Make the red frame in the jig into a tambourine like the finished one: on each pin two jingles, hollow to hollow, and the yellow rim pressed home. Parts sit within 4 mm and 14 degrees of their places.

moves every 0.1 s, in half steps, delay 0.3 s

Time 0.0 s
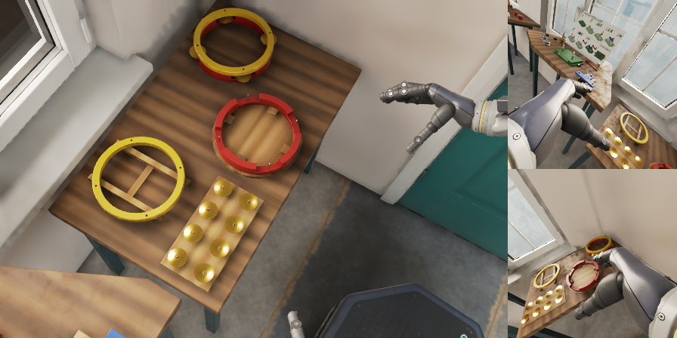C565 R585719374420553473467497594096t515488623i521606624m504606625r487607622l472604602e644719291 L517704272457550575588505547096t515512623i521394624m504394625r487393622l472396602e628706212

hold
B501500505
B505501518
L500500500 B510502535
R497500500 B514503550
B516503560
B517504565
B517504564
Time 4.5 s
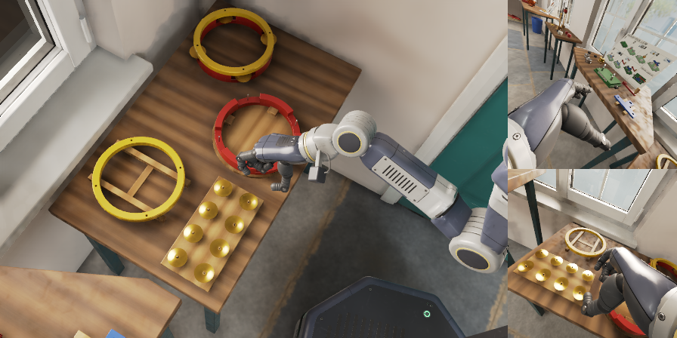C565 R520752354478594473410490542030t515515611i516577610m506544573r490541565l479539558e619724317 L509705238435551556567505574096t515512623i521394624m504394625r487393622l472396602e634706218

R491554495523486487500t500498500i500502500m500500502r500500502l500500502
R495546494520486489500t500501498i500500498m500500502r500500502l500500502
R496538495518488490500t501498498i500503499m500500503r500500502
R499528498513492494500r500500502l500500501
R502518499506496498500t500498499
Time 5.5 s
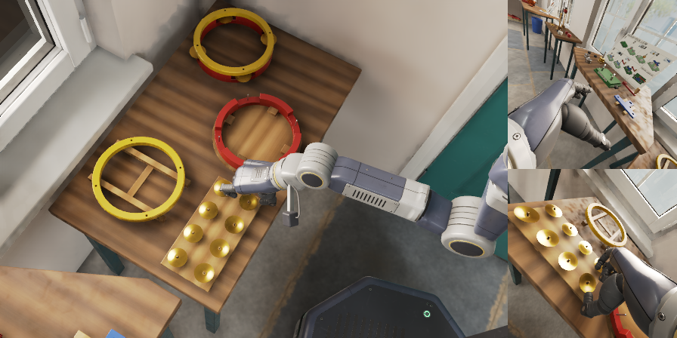C565 R516775353498600500402498520031t516515608i516579608m506544574r490540566l478539559e615725324 L509705238435551556567505574096t515512623i521394624m504394625r487393622l472396602e634706218

hold
R504498499
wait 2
R500498500
hold
R500500500
R500510500
R500520500
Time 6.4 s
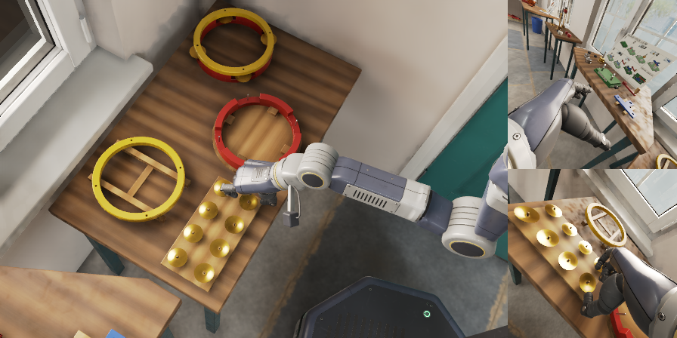C565 R516774353498600500402498520031t516515608i516579608m506544574r490540566l478539559e616725323 L509705238435551556567505574096t515512623i521394624m504394625r487393622l472396602e634706218

R503522500
R501516502
hold
R500502500
R502500499
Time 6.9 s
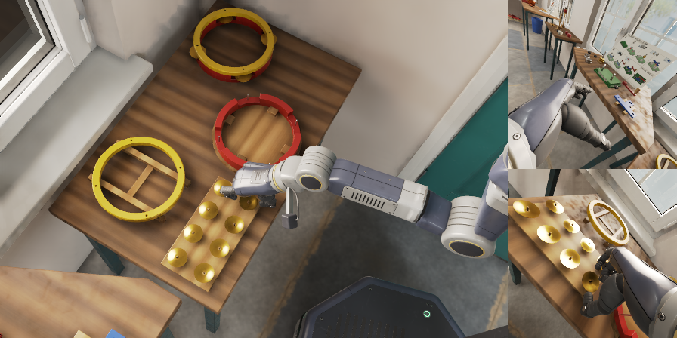C565 R516778353498600500402498520031t516515608i516579608m506544574r490540566l478539559e616725324 L509705238435551556567505574096t515512623i521394624m504394625r487393622l472396602e634706218

Rt501505499i501495500
hold
hold
Rt500504499i500495499
hold
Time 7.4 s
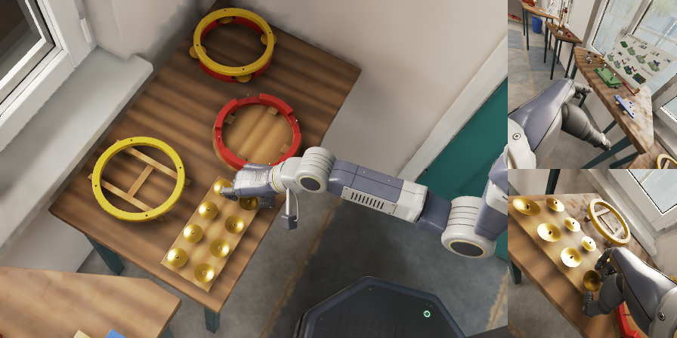C565 R516779353498600500402498520028t516517607i516576608m506544574r490540566l478539559e616725324 L509705238435551556567505574096t515512623i521394624m504394625r487393622l472396602e634706218

Rt500499500i500499500
Rt500501500i500498499m500500499r500500499l501500499
Rt500502500i500497499m500500497r500500497l501500497
R500494500
R500484500t500504499i500495499m500500497r500500497l500500497
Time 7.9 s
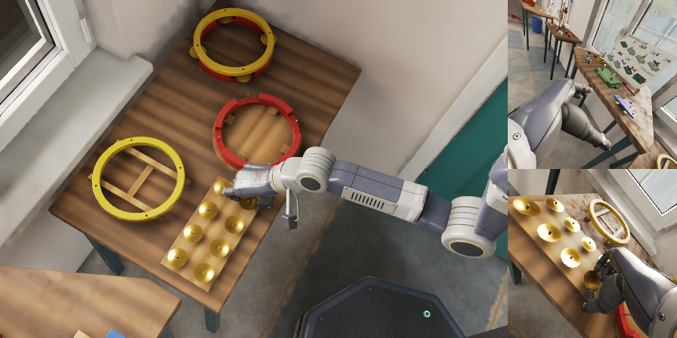C565 R516779353498600500402498520023t516520606i517572608m506544574r490540566l478539559e616725323 L509705238435550556567505574096t515512623i521394624m504394625r487393622l472396602e634706218

R500470500i501495499m500500497r500500497
R503460500m500500497l500500498
R503456516500506500500m500500497r500500497l500501498
R500458544500514500500
R497468575500522500500m500500497r499501498l500501498
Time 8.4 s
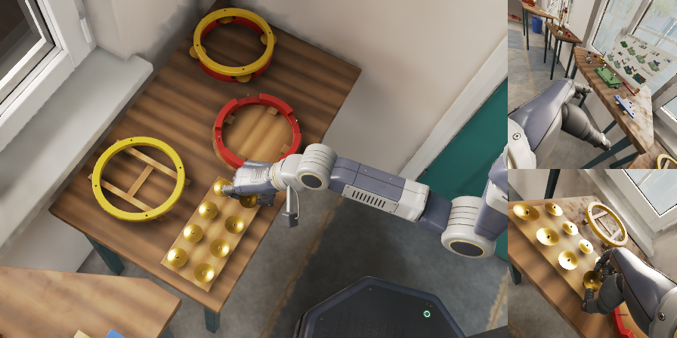C565 R516775353498600500402498520022t516521607i517571608m506544569r491540562l479539555e615725324 L509705238435551556567505574096t515512623i521394624m504394625r487393622l472396602e634706218

R499484597500526500500
R499496607500530500500
R498498608500532500500m500501499r500501499l500501499
R499498609500534500500
R500498608501534502500
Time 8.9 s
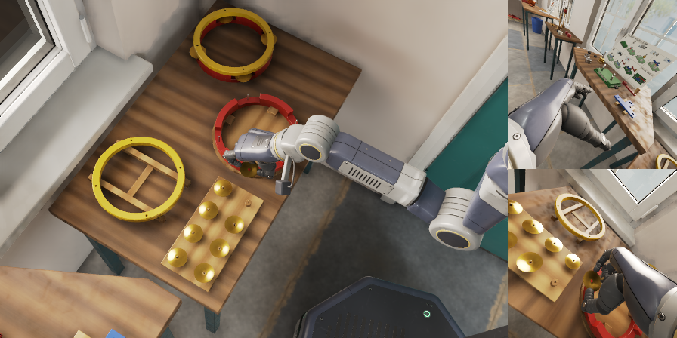C565 R516767371499600500407498537022t516521607i517571608m506544565r490541559l478541553e611725327 L509705238435551556567505574096t515512623i521394624m504394625r487393622l472396602e634706218

R499498607501532502500e468490549
R499498607502532499500
R498500602502532499500
R498504589501530502500
R500510567501524502500
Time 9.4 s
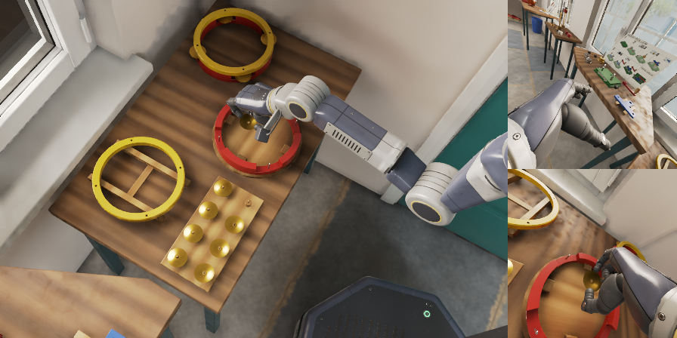C565 R515767401499600500423499564022t516521607i517571608m506545564r490542558l478542552e601724339 L509705238435551556567505574096t515512623i521394624m504394625r487393622l472396602e634706218

R500514538503518500500
R501514517503512500500
hold
hold
hold
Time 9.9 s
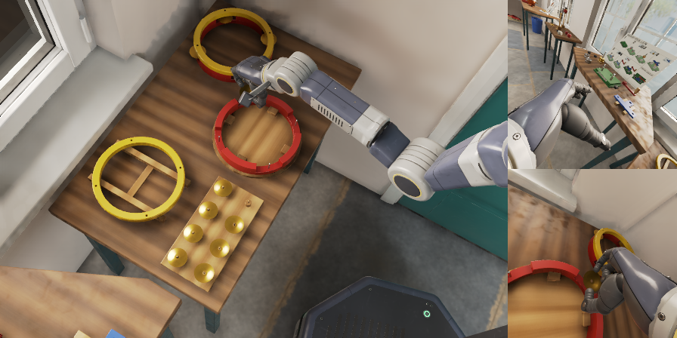C565 R515770420499600501439498580022t516521607i517571608m506545564r490542558l478542552e593719349 L509705238435551556567505574096t515512623i521394624m504394625r487393622l472396602e634706218

hold
R500500497500500500500
R500504497
R500506497
R502508499
R502512499
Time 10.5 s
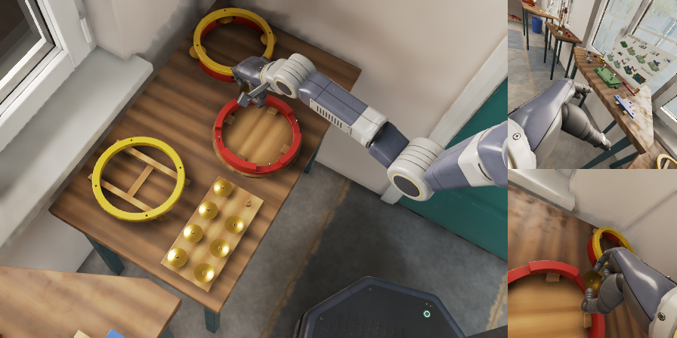C565 R515771420499600501440498580022t516521607i517571608m506545564r490542558l478542552e593719349 L509705238435551556567505574096t515512623i521394624m504394625r487393622l472396602e634706218

R502516499
R502518499
R502518499
R502516499
R502510499
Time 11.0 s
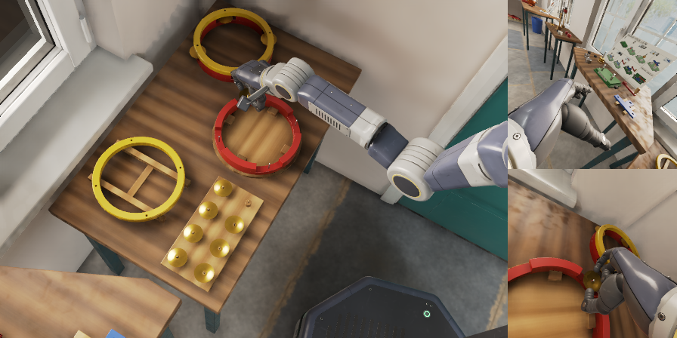C565 R515774420499600502440498580022t516521607i517571608m506545564r490542558l478542552e593719349 L509705238435551556567505574096t515512623i521394624m504394625r487393622l472396602e634706218

hold
hold
Ri500496499
Rt500501500i500499500
Rt500499500i500501500
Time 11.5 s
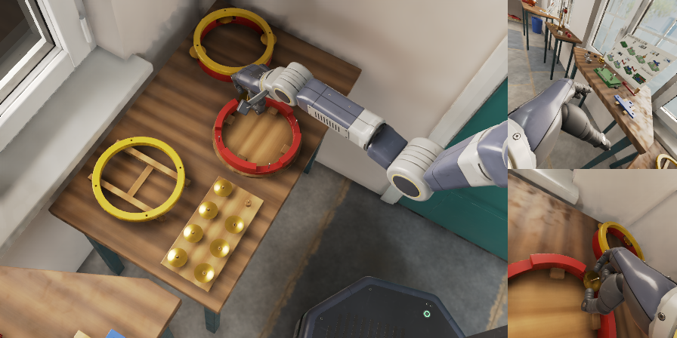C565 R515778420499600502440498580022t516521607i517572608m506545564r490542558l478542552e593719349 L509705238435551556567505574096t515512623i521394624m504394625r487393622l472396602e634706218

Rt500497500i500502500
Rt499496500i500504500
Rt499494502i499507501m500500502r500500501l500499501
Rt499496501i499505500m500499505r500499504l501498503
Rm500499507l500499502
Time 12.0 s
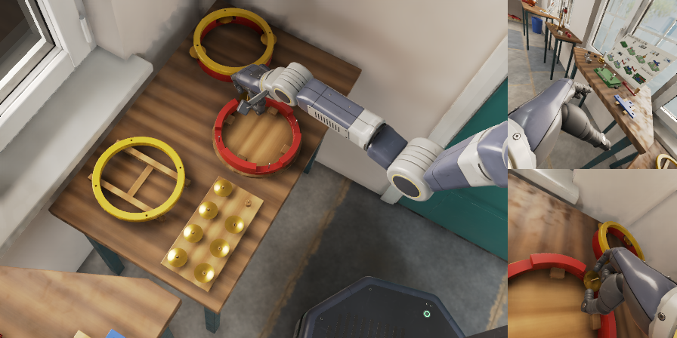C565 R515778419499600501440498580025t516519607i517573608m506545564r490542558l478542552e593719349 L509705238435551556567505574096t515512623i521394624m504394625r487393622l472396602e634706218

R500496500m500500506l501498503
R500488500m500500504r500500502l501498503
R500476497m500500503r500500502
R502464499r500500502l500500502
R501458494r500500502
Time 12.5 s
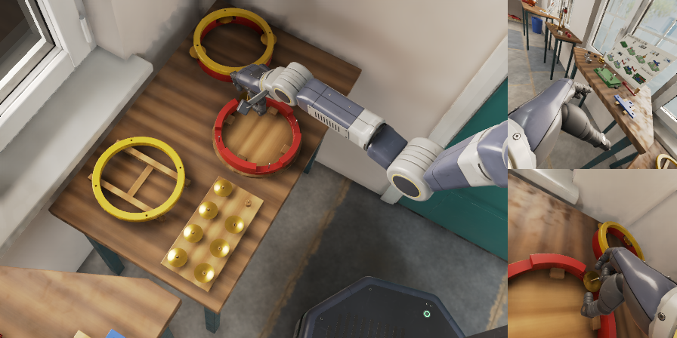C565 R515777420499600501440498580032t515514608i516579608m506544572r490540562l479539555e593719349 L509705238435551556567505574096t515512623i521394624m504394625r487393622l472396602e634706218

R495462468500490500500r500500502
R488470438500480500500r500500502l500501501
R483482416500476500500
R480494406499472498500l500500501
R478500400499468498500
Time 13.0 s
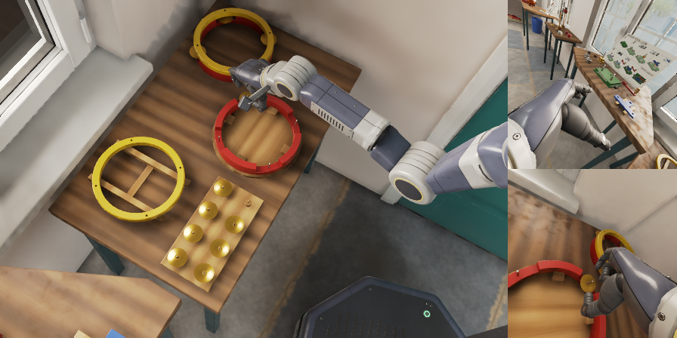C565 R514768415498600502436498577032t515514608i516579608m506544574r490540565l479538558e594720348 L509705238435551556567505574096t515512623i521394624m504394625r487393622l472396602e634706218

R479498398500468500500
R479498398500468500500
R480500400500466500500
R480502400498466501500
R480504403498468501500
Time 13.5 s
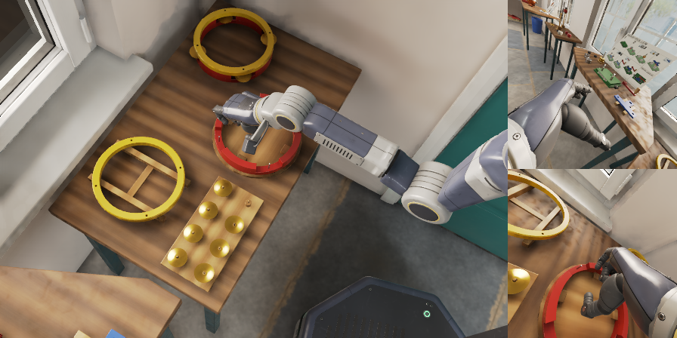C565 R508767389499600502418498557032t515514608i516579608m506544574r490540566l478539559e599723339 L509705238435551556567505574096t515512623i521394624m504394625r487393622l472396602e634706218

R483518419500470500500
R488532440500472500500
R495534465499478498500
R500526487498486501500
R502514499498492501500
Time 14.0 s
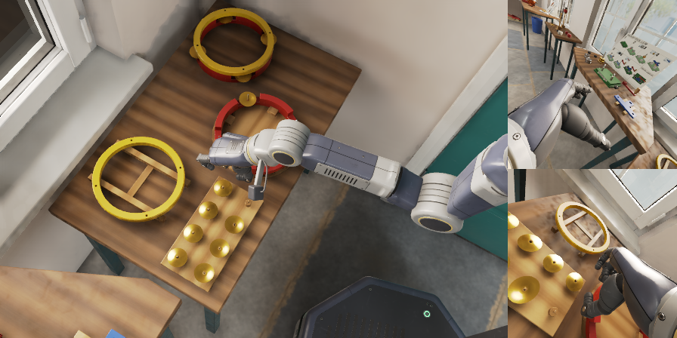C565 R502770364498600501405498530032t515514608i516579608m506544574r490540566l478539559e602724335 L509705238435551556567505574096t515512623i521394624m504394625r487393622l472396602e634706218

hold
hold
R500498500
R500500500
R500510500
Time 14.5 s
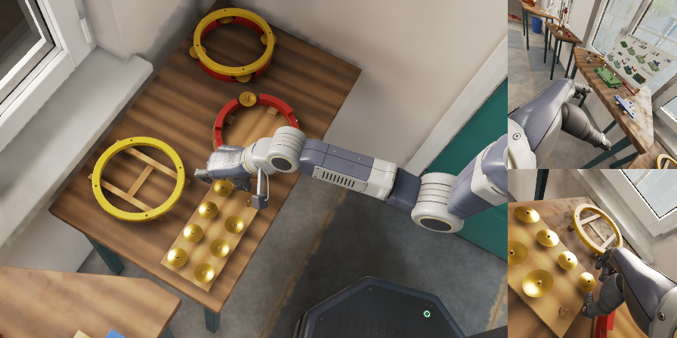C565 R502775362499600500402499520032t515514608i516579608m506544574r490540566l478539559e603724335 L509705238435551556567505574096t515512623i521394624m504394625r487393622l472396602e634706218

R502520499
R502522499
R502518499
R500510500
hold
hold
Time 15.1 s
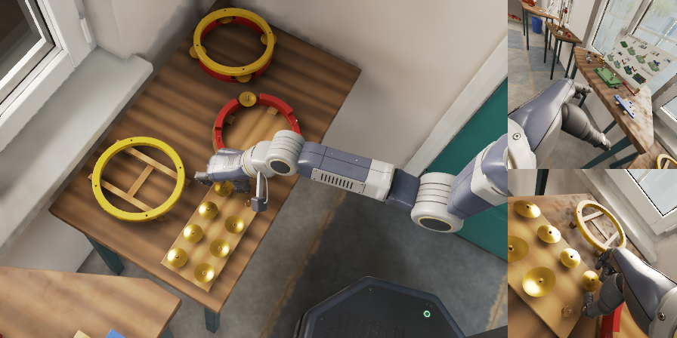C565 R502779361499600500402499520032t515514608i516579608m506544574r490540566l478539559e602724335 L509705238435551556567505574096t515512623i521394624m504394625r487393622l472396602e634706218

Rt501504499i501496500
Rt501505499i500495500
Ri500496499
Rt501505499i501494499
hold
Rt500499500i500499500
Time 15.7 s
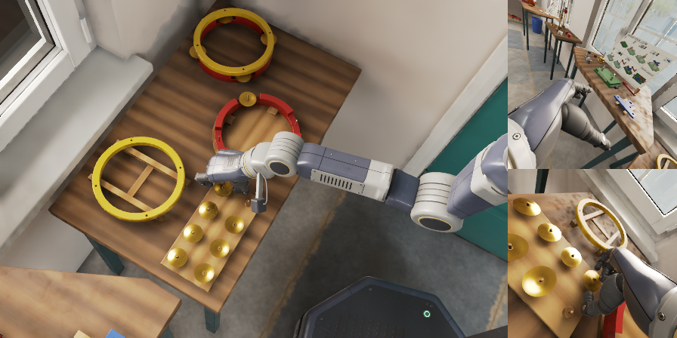C565 R502780362499600500402499520027t516518607i516576608m506544574r490540566l478539559e602724335 L509705238435551556567505574096t515512623i521394624m504394625r487393622l472396602e634706218

Rt500501499i500498499m500500499r500500499
Rt500503499i500498499m500500497r500500497l501501498
R502498499
R502488499t500504500i500496499m500500497r500500497l501501497
R502478499m500500497r500500497
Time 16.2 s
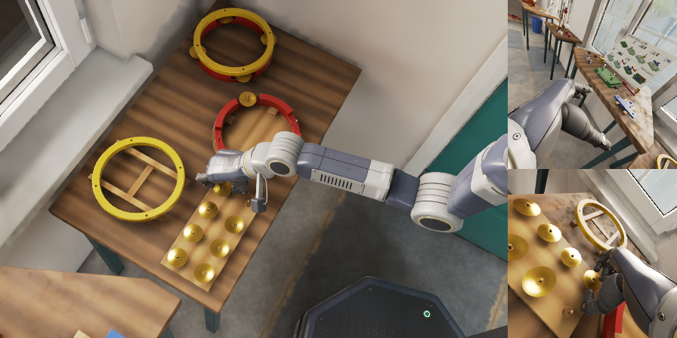C565 R502780362498600500402498520023t516520606i517572607m506544574r490540566l478539559e602724335 L509705238435551556567505574096t515512623i521394624m504394625r487393622l472396602e634706218

R500466500i501495499m500500497r500500497l500500498
R501456504501502502500m500500497r500500497l500500498
R507452525500510500500m500500497r500500497l500500498
R514456548500518500500
R517472574500524500500m500501498r500501498l500501498e495496517
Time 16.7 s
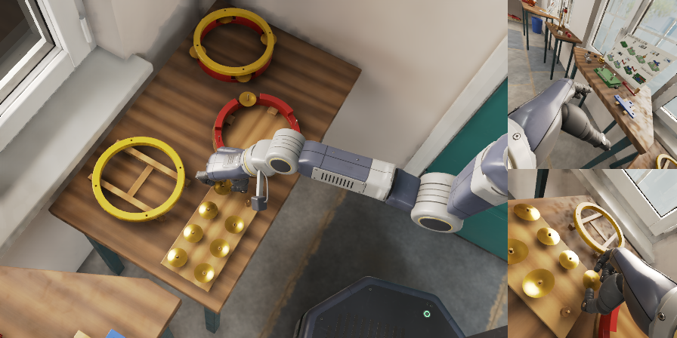C565 R502776361498600500402498520022t516521607i517572607m506544569r490540561l479540555e602724335 L509705238435551556567505574096t515512623i521394624m504394625r487393622l472396602e634706218

R520488592500528500500
R524496599500532500500
R524500599500532500500m500500499r499501499
R524498599500534500500
R523498598502534499500
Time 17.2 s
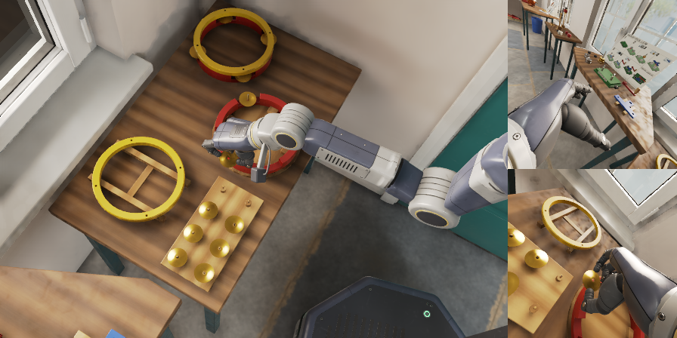C565 R505767377498600501407498537022t516521607i517571607m506545565r490541558l479541552e602724337 L509705238435551556567505574096t515512623i521394624m504394625r487393622l472396602e634706218

R523498598502534499500
R523500595500532500500
R520506584501530502500
R517512569503528500500
R511516542502522499500
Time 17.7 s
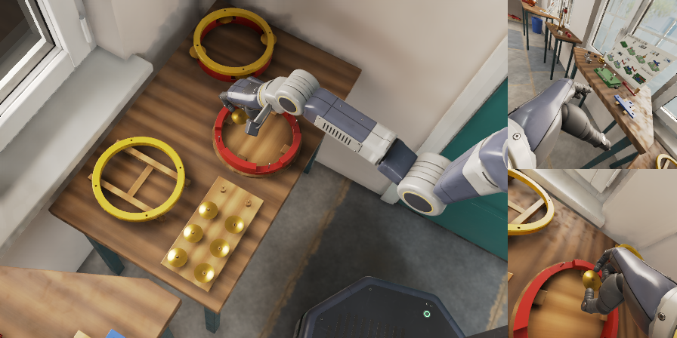C565 R512767404499600501423499564022t516521607i517571607m506545564r490542557l478541552e597722344 L509705238435551556567505574096t515512623i521394624m504394625r487393622l472396602e634706218

R505518519501514502500
R501512504501508502500
hold
R502498499502500499500
hold
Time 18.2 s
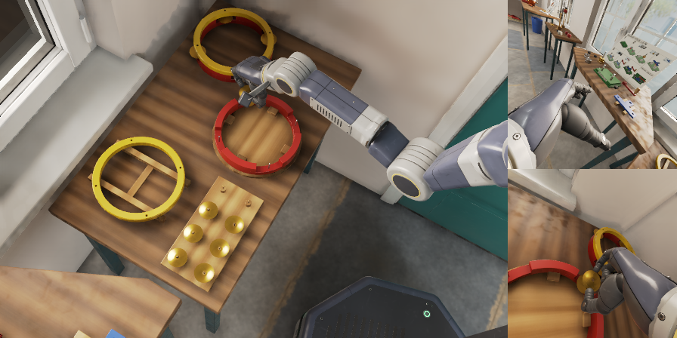C565 R515771420499600501440498580022t516521607i517571607m506545564r490542557l478541552e593719349 L509705238435551556567505574096t515512623i521394624m504394625r487393622l472396602e634706218

hold
R502504499
R502508499
R502510499
R502508499
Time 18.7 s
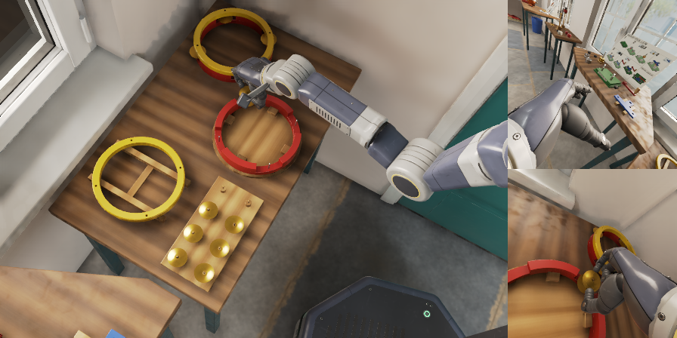C565 R515772420499600502441498580022t516521607i517571607m506545564r490542557l478541552e592719349 L509705238435551556567505574096t515512623i521394624m504394625r487393622l472396602e634706218

R502510499
R502514499
R502512499
R500506500
hold
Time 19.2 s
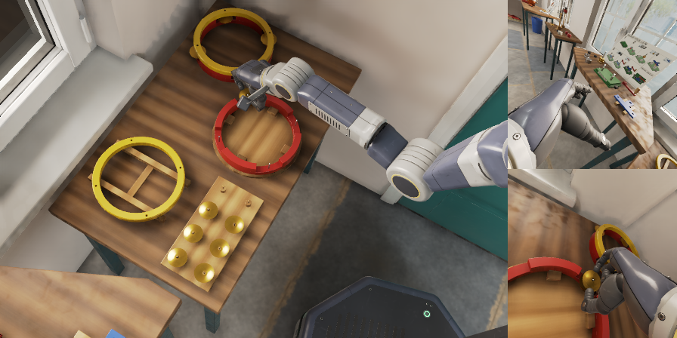C565 R515775420499600502441498580022t516521607i517571607m506545564r490542557l478541552e592719349 L509705238435551556567505574096t515512623i521394624m504394625r487393622l472396602e634706218

R502500499
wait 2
Rt500502499i500498499
Rt500501500i500499500
Rt500498500i500502500
Rt499497500i500503500
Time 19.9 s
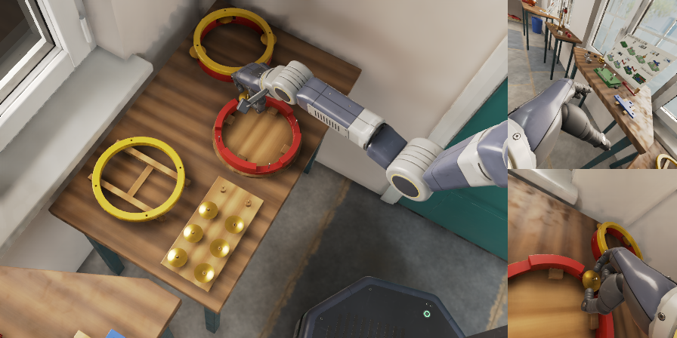C565 R515777420499600502441498580022t516521607i517571607m506545564r490542557l478541552e592719349 L509705238435551556567505574096t515512623i521394624m504394625r487393622l472396602e634706218

Rt499495500i499504500
Rt499495501i499506501m500499503r500500502l500500502
Rt500497501m500500506r500500504
Rm500499507r500499503l500499505
R502492499m500500506r501497504l500499503
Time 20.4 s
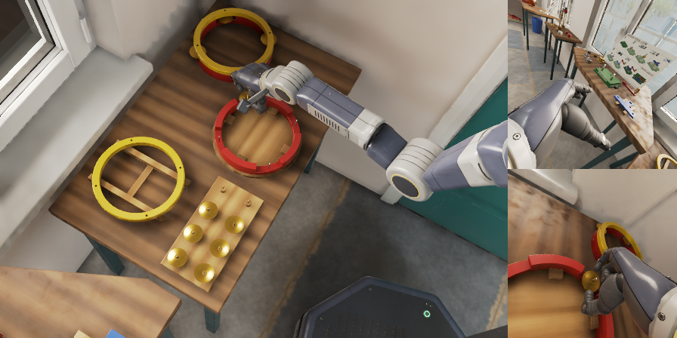C565 R515777420499600502441498580028t516517607i516575608m506545564r490542557l478541552e592719349 L509705238435551556567505574096t515512623i521394624m504394625r487393622l472396602e634706218

R502482499r500498504l500500503
R502470499m500500502r500499503
R502460499l501500502
R499460480500496500500m500500501r500501501
R496470444500488500500r500501501
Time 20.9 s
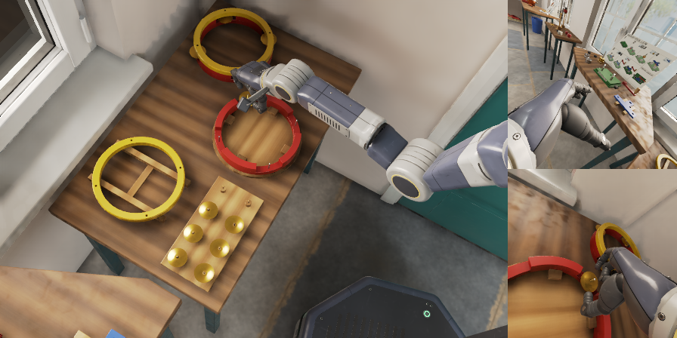C565 R515774420499600502441498580032t516515608i516579608m506544573r490539564l478540557e592719349 L509705238435551556567505574096t515512623i521394624m504394625r487393622l472396602e634706218

R493484413500480500500r500501501l500499501
R494494394500476500500
R492498388500476500500r500500501
R492498385499474498500
R492498388497472500500
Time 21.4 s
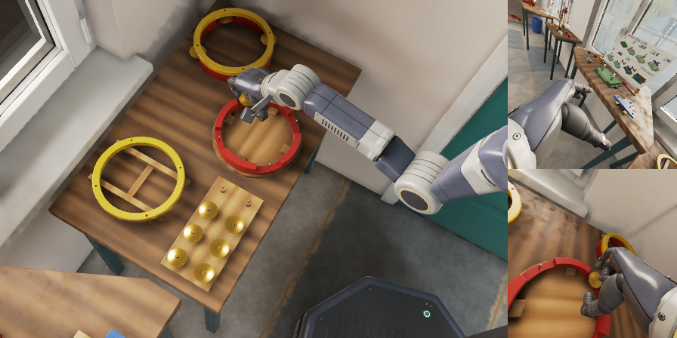C565 R514767406499600502432498574031t516515608i516579608m506544574r490540565l478539559e596722343 L509705238435551556567505574096t515512623i521394624m504394625r487393622l472396602e634706218

R493500390498470501500
R493500387500470500500
R493498387500470500500
R492500388500470500500
R492500388498472501500
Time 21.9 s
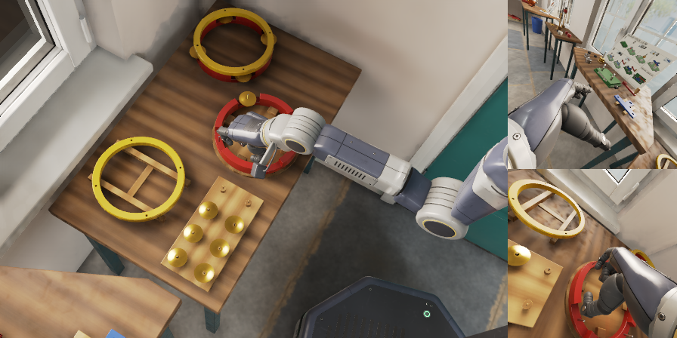C565 R512767376498600501416498554031t516515608i516579608m506544574r490540566l478539560e605725332 L509705238435551556567505574096t515512623i521394624m504394625r487393622l472396602e634706218

R493508397497474500500
R495520411499476498500
R497530436500480500500
R499532467498484501500
R501524489498490501500
